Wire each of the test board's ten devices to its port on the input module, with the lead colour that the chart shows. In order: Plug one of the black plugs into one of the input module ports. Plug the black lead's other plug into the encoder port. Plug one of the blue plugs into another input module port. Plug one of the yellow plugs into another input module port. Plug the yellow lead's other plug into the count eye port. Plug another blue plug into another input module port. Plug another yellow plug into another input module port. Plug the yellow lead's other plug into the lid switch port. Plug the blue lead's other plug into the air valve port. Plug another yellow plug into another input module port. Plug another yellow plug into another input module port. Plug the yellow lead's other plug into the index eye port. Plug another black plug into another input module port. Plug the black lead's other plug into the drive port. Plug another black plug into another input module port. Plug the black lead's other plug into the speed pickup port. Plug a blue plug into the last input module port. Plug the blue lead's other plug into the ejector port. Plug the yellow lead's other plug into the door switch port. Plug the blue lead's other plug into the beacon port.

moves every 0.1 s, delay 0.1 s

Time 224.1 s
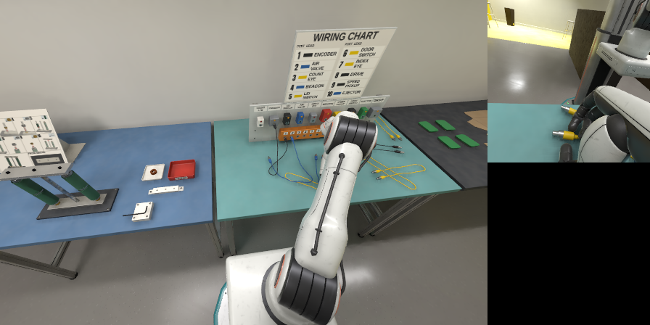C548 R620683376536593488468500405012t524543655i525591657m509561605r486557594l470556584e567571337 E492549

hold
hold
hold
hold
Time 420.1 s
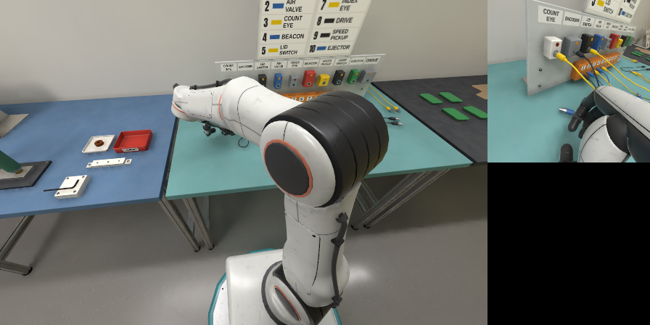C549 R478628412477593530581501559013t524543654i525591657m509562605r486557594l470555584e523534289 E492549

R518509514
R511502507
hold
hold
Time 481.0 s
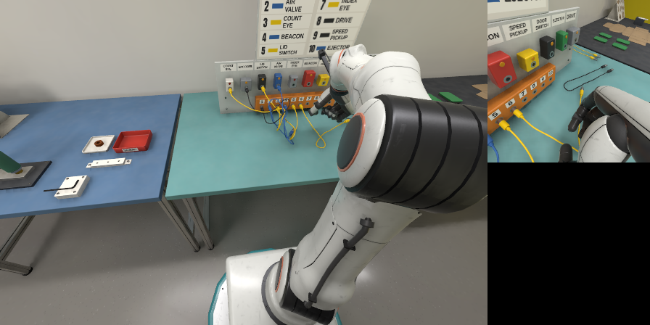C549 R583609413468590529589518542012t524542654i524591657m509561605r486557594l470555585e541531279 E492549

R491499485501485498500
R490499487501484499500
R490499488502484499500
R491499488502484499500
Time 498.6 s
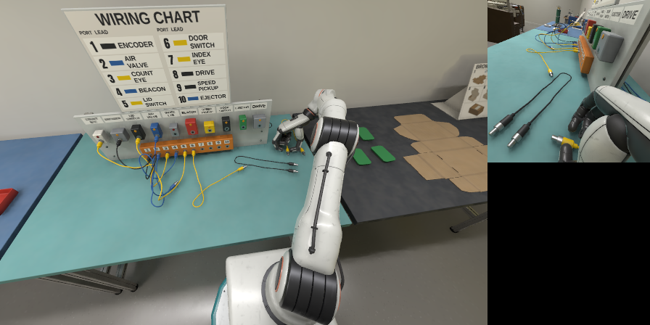C549 R552663409496592462400499510012t525543654i524591657m509561605r486557594l470555585e558579339 E492549

R499499500
R498500500501499499500
R498501500
R499501500
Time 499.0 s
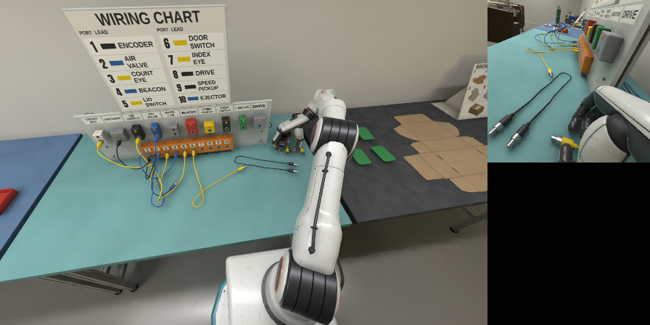C549 R551663409497593462400500509012t525543654i524591657m509561605r486557594l470555585e558579339 E492549

R500501500
R499501500
hold
hold
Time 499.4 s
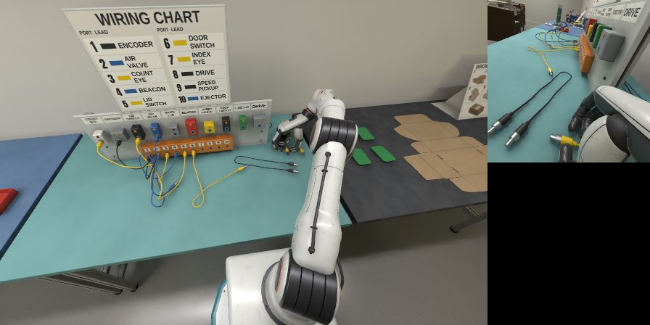C549 R551664410497593463400500509012t525543654i525590656m509561605r486557594l470555585e558580340 E492549

R500499499
hold
hold
hold
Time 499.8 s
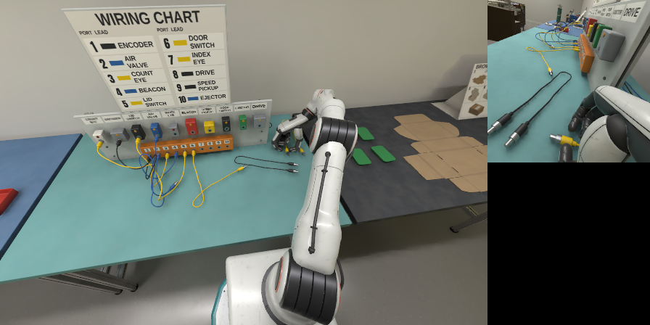C549 R551664410497593463400500509012t525543654i525591656m509561605r486557594l470555585e558580340 E492549

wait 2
Rt500504500i501495500
hold
Rt500504500
Rt499503500i500495500
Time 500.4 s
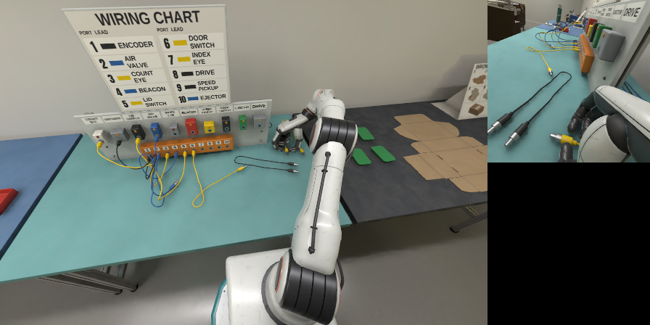C549 R551664410497593463400500509007t525546654i525587657m509561605r486557594l470555585e558580340 E492549

Ri500495500
Rt499502500i500495500
R500500499t500503500i500495500
Rt500504500i500495500
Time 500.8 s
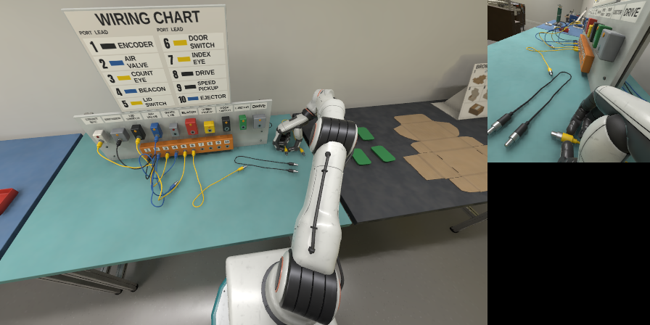C549 R551664410497593463400500509002t524548654i526582657m509561605r486557594l470555585e558580340 E492549

Rt501500500i500498499
Rt501504498i501496497m500500497r500500498l500501498
Rt501507496i502492495m500499495r500500496l501500496
Rt501509496i502492495r500500496l501501496
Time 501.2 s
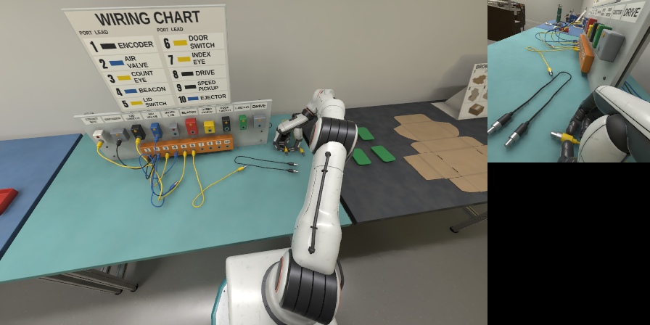C548 R551662413496593463400500510000t525549654i526580656m509562604r486557592l470556584e557578343 E492549

R500500499t500506498i501494498m500500495r500500496l501501496
Rt500503499i500496499m500500495r500500496l501501496
Rr500501496
Rt500504499m500500496r500501496l500501497
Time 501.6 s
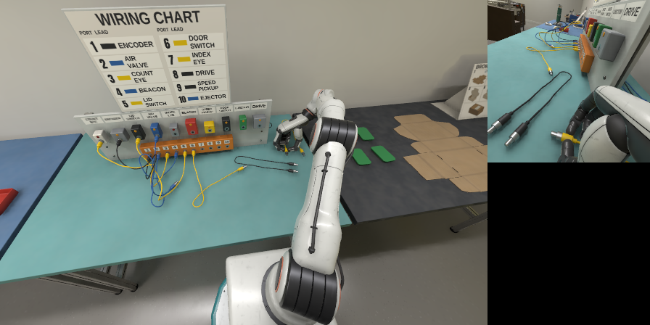C548 R552662413496593463400500510000t525550654i526580656m509561598r486557588l470557579e557578343 E492549

R500501499t500506498i501494497m500500496r500501496l500501497
Rt500507498i501493497m500500496r499501496l500501497
R500500499t501508497m500501497r499501496l500501497
Rt501509497i502492496m500501497
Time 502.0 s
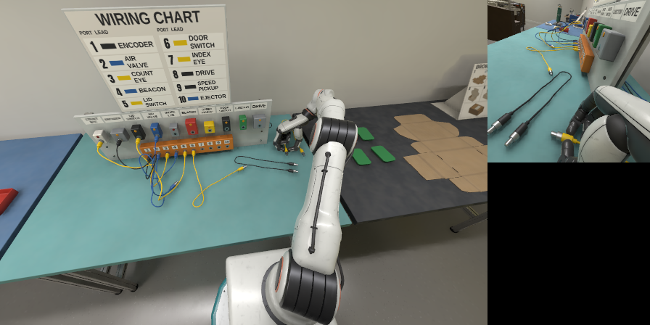C548 R552662413496593463400500510000t525550654i526580656m509561592r486558582l470558574e557578343 E492549

Ri502491495m500502498r500502498l500501498
Rm500502498l500501499
Ri501491496r500502499
hold
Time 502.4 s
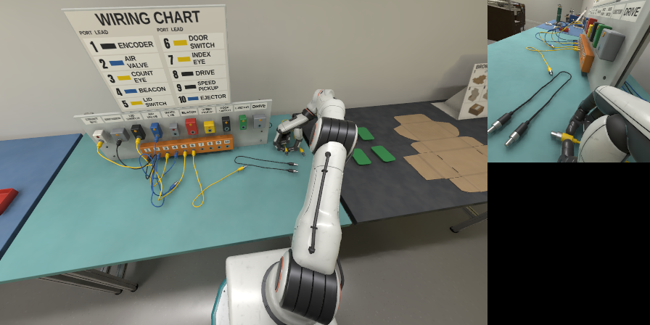C548 R552662413496593463400500510000t525550654i526580656m509563589r486560580l469559572e557578343 E492549

hold
hold
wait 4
R500497499
R499493497
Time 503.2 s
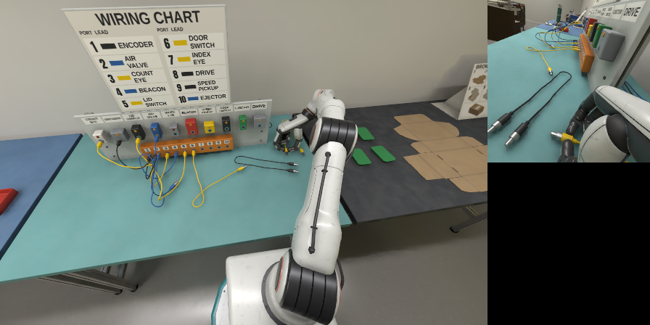C548 R552662413496593463400500510000t525550654i526580656m509564589r486561580l469560572e557578343 E492549

R499488492500503499500t501507497i502493496
R500483485499506498500t500504498i501496498
R500479476499510497500
R499478469499513496500t500505498i500495498
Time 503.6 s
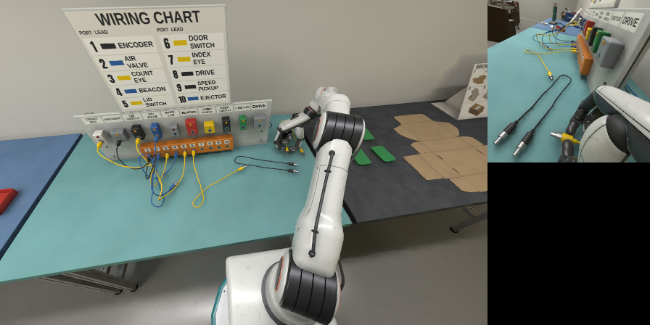C549 R551657404496592462402503518001t524550654i526580657m509564589r486561580l469560572e557568332 E492549

R496480472499514496500t501506497i501494497
R493484480498515497500t501507497i501493496
R491488488498515498500t501508497i501492496
R491490491498515497500t501509496i501491495
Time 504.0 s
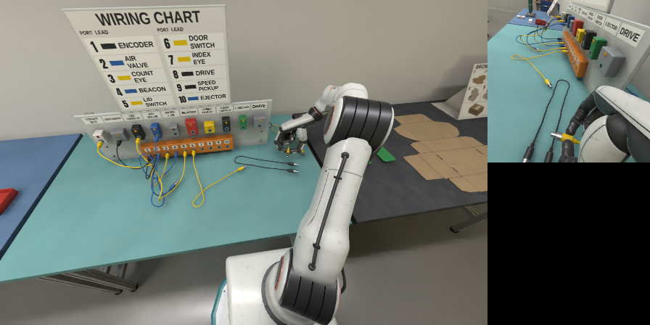C548 R549649398492592461409509540000t524550654i526579656m509564589r486561580l469560572e553552323 E492549

R490490491498515497500
R490490491498515498500t502510496i502491496
R490490491499515497500
R491490492499515497500
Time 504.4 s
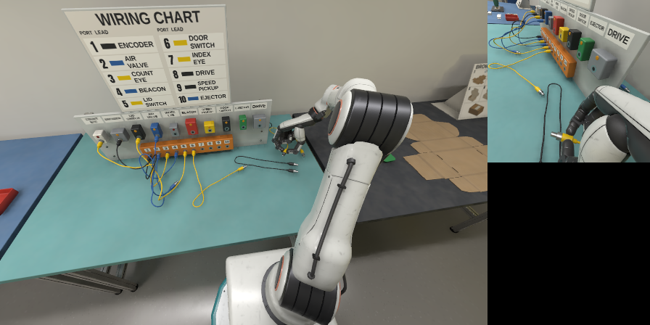C548 R544645395487591460421515560000t524550654i526579657m509564589r486561580l469560572e549544313 E492549

R490490491499515497500
R490491491498515497500
R489490492498515497500
R489491493499514497500
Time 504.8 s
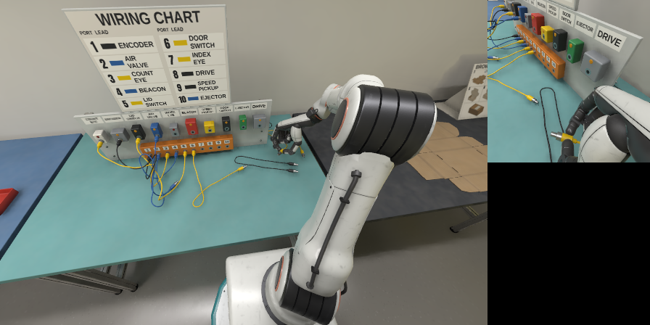C548 R540641392481590461438520576000t524550654i526579657m509564589r486561580l469560572e545538303 E492549

R487493493499515498500
R485495493499515499500
R483497493499515500500
R483497493499515500500
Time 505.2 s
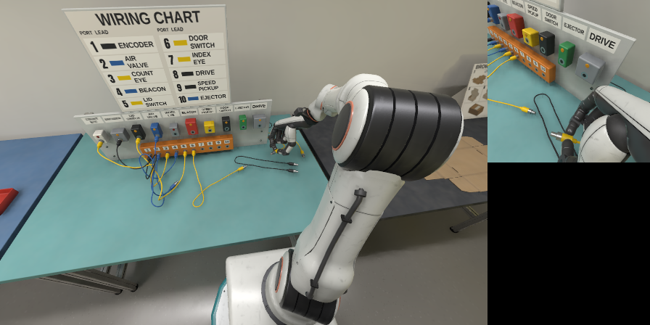C548 R534639389475590464455523587000t524550654i526579657m509564589r486561580l469560572e542535296 E492549

R483497494499515499500
R483498494499515499500
R483498494499515500500
R483498493499515500500
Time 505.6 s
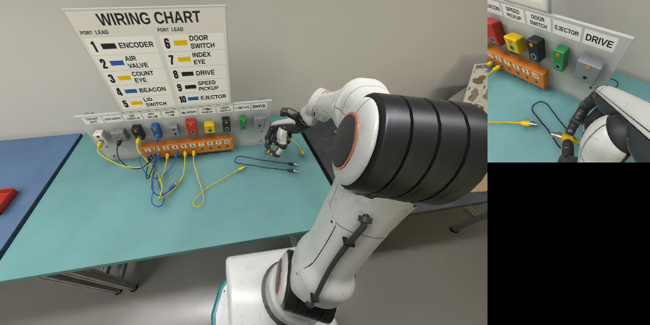C548 R525639387467589469480526595000t524550654i526579657m509564589r486561580l469560572e537532284 E492549

R483498492499515499500
R482498492499516500500
R483498493499516500500
R484499493498515499500
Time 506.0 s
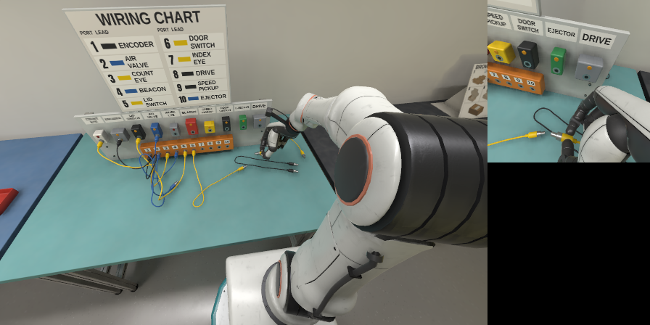C548 R517638384460588476503528596000t524551654i526579657m509564589r486561580l469560572e534530274 E492549

R484498493498515500500
R483496493499515500500
R483496493499515500500
R482498493498515499500
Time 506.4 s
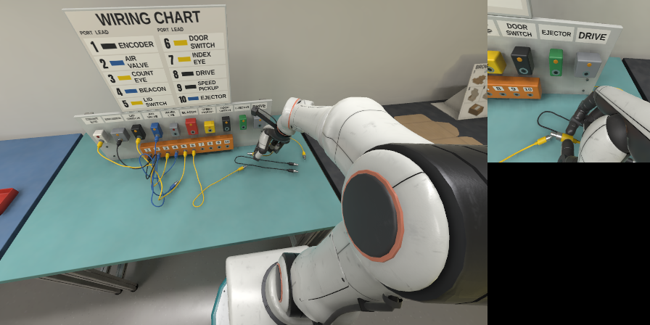C548 R509637382455588484526530592000t524551654i526579657m509564589r486561580l469560572e533530265 E492549

R481500494498515499500
R480501494499516500500
R479502494499516500500
R478503495499515500500
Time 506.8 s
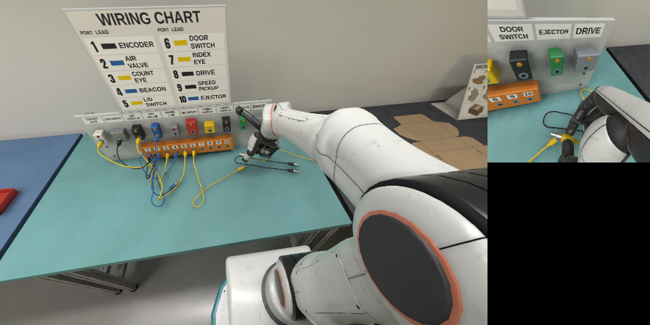C548 R500638380453588493547531583000t525551654i526579657m509564589r486561580l469560572e535530260 E492549

R477504495500515500500
R478505495500515501500
R479505494500516501500
R479506494499516500500
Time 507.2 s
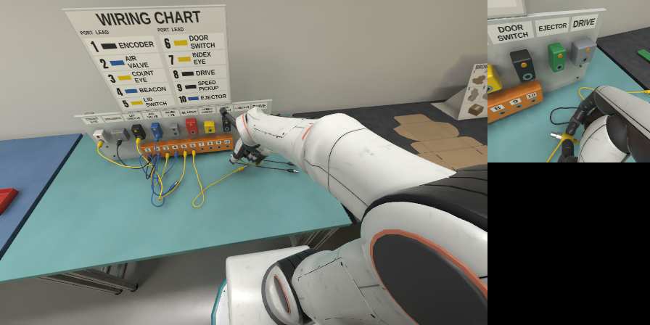C548 R491639379453588503563531571000t525551654i526579657m509564589r486561580l469560572e536531261 E492549

R478505495499515500500
R477505496500515501500
R476504496500516501500
R476504496500515500500
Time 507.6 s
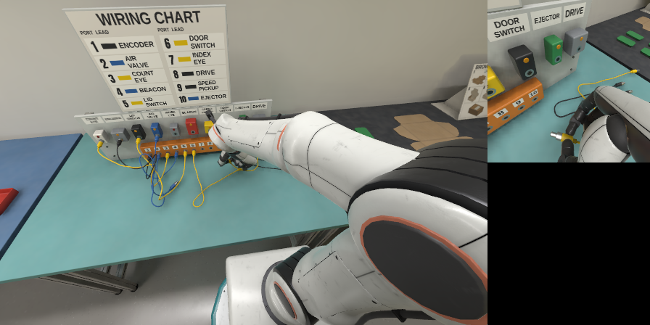C548 R480642377456588516580531551000t525551654i526579657m509564589r486561580l469560572e534530267 E492549

R476505497500515500500
R475506497499515501500
R475506499499515501500
R474508502499515500500
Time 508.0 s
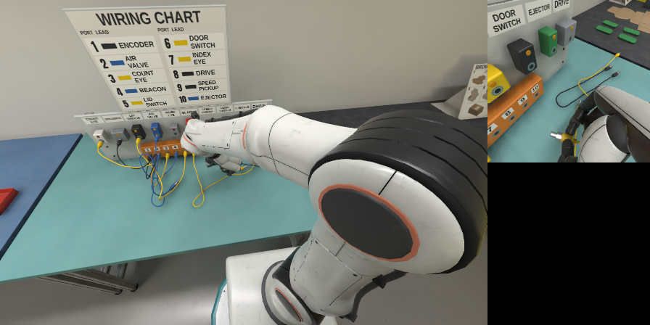C548 R471644376460588525589531534000t525551654i527579657m509564589r486561580l469560572e529530274 E492549

R471513510498514500500
R469517518498514500500
R470517523498512501500
R473514524498510501500
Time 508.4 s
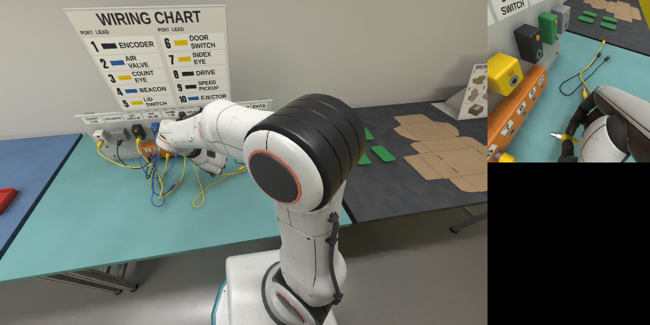C548 R456651384468589531595530510000t525551654i527579657m509564589r486561580l469560572e510536291 E492549

R484508523
R494502520500501501500
R499497514
R499497510t502508497i501492496
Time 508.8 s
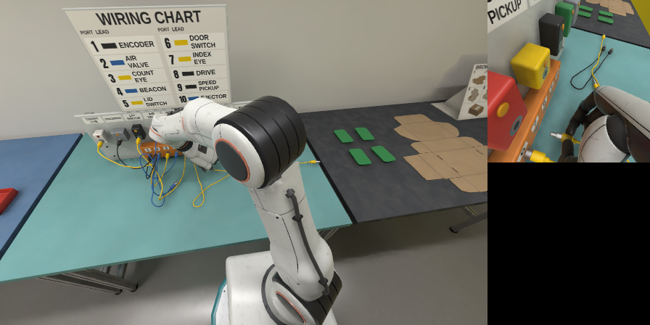C549 R454655387470590532595530505000t525551654i527579657m509564589r486561580l469560572e507543294 E492549

R500499506t501505498i500495497
R500499505t501504499i500496498
R500498503
R500499501
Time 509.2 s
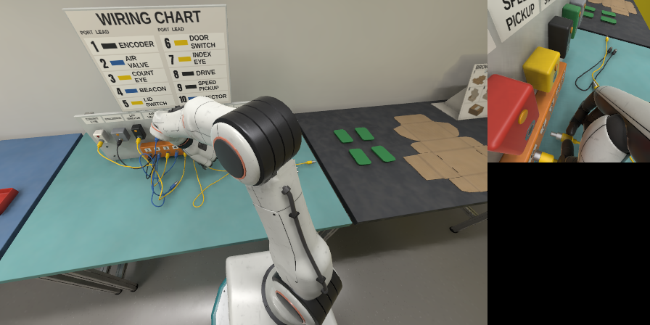C549 R453655390469590532595531505000t525550655i526580657m509564589r486561580l469560572e506543296 E492549

hold
hold
hold
hold
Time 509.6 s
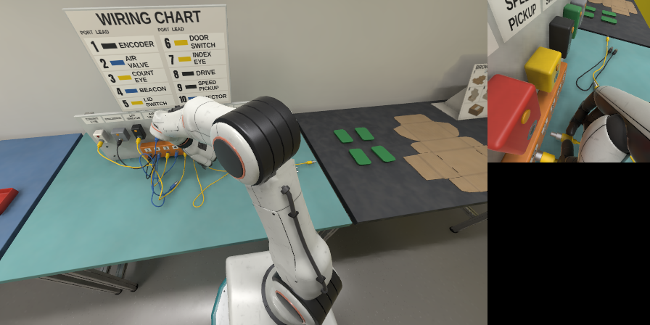C549 R453655390469590532595531505000t525550655i526580657m509564589r486561580l469560572e506543296 E492549

R501499500
R502499500
hold
hold
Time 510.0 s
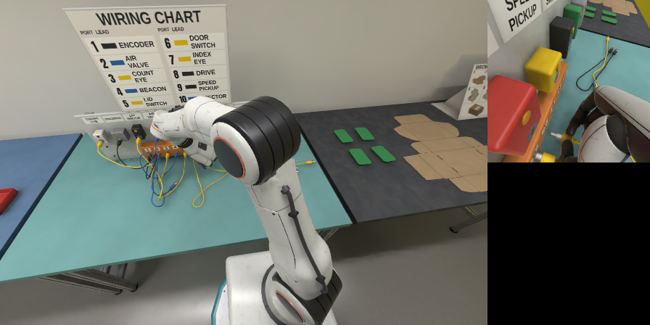C549 R453655390469590532595531506000t525550655i526580657m509564589r486561580l469560572e506543296 E492549

hold
hold
hold
hold
